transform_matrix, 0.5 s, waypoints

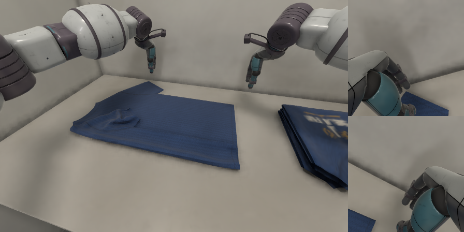R 842 -341 961, 0 1 -100, 94 -34 0, 36, tips 21 30 153, 30 86 155, 6 87 154. L 1030 124 950, 0 0 -100, -100 -4 0, 36, tips 21 -30 153, 30 -86 155, 6 -86 154. Base. Head 0 40. Camera 261 0 1244, 77 0 -64, 0 -100 0
right matrix: 0.344 0.939 -0.002 0.842 0.939 -0.344 0.008 -0.341 0.007 -0.005 -1.000 0.961; gripper: 0.036; thumb: 0.021 0.030 0.153; index: 0.030 0.086 0.155; middle: 0.006 0.087 0.154
left matrix: 0.040 -0.999 0.003 1.030 -0.999 -0.040 -0.004 0.124 0.004 -0.003 -1.000 0.950; gripper: 0.036; thumb: 0.021 -0.030 0.153; index: 0.030 -0.086 0.155; middle: 0.006 -0.086 0.154
base: 0.000 0.000 0.000
head: 0.001 0.698

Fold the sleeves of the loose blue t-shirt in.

right matrix: 0.269 0.963 0.012 0.834 0.963 -0.269 -0.004 -0.281 -0.001 0.013 -1.000 0.880; gripper: 0.037; thumb: 0.021 0.029 0.153
left matrix: 0.593 -0.805 0.001 1.070 -0.805 -0.593 -0.002 0.172 0.002 0.000 -1.000 0.879; thumb: 0.022 -0.030 0.153
